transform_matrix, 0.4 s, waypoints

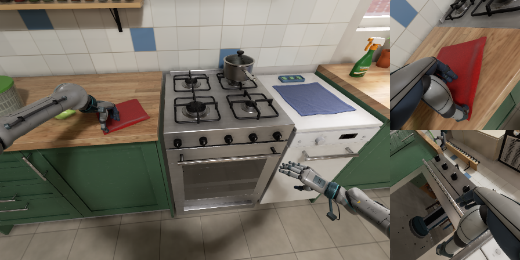R 629 -336 730, 53 45 -72, 28 71 65, 93, tips 15 -10 122, 21 103 119, 4 105 123, -12 105 119, -28 102 98. L 663 440 926, 0 1 -100, -100 8 0, 62, tips 15 -7 122, 21 -82 123, 4 -85 123, -12 -88 120, -28 -88 105. Camera 132 11 1408, 74 10 -66, 14 -99 0
right matrix: -0.803 0.278 0.528 0.629 0.541 0.712 0.448 -0.336 -0.251 0.645 -0.722 0.730; gripper: 0.093; thumb: 0.015 -0.010 0.122; index: 0.021 0.103 0.119; middle: 0.004 0.105 0.123; ring: -0.012 0.105 0.119; little: -0.028 0.102 0.098
left matrix: -0.077 -0.997 0.005 0.663 -0.997 0.077 0.012 0.440 -0.012 -0.004 -1.000 0.926; gripper: 0.062; thumb: 0.015 -0.007 0.122; index: 0.021 -0.082 0.123; middle: 0.004 -0.085 0.123; ring: -0.012 -0.088 0.120; little: -0.028 -0.088 0.105

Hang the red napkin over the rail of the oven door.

right matrix: -0.804 0.278 0.526 0.629 0.540 0.713 0.448 -0.336 -0.251 0.644 -0.723 0.730; ring: -0.013 0.105 0.119; little: -0.028 0.101 0.098
left matrix: -0.077 -0.997 0.008 0.659 -0.997 0.077 0.011 0.441 -0.011 -0.007 -1.000 0.924; gripper: 0.050; thumb: 0.015 -0.012 0.122; index: 0.021 -0.075 0.123; middle: 0.004 -0.077 0.123; ring: -0.012 -0.082 0.120
